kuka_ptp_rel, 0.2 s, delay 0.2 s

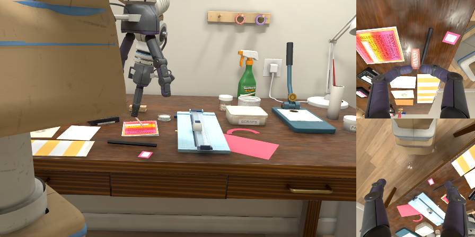R joints 107 -14 -91 94 -84 15 108, 283 20 215, 0 0 -100, 0 100 0, 126, tips 0 -74 146, 0 74 147. L joints 98 6 -130 70 -65 23 -158, 426 217 77, -14 13 -98, -67 -74 0, 13, tips 0 16 131, 0 -14 131. Torso joints 504. Camera -125 -477 336, 69 66 -29, 70 -72 3

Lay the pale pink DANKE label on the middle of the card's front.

R: PTP_REL {A1 -0.01, A2 0.06, A3 0.02, A4 0.09, A5 0.00, A6 -0.02, A7 0.03}
L: PTP_REL {A1 -2.17, A2 1.00, A3 -2.36, A4 -8.33, A5 4.42, A6 2.78, A7 -4.91}
L: GRIP(0.0)
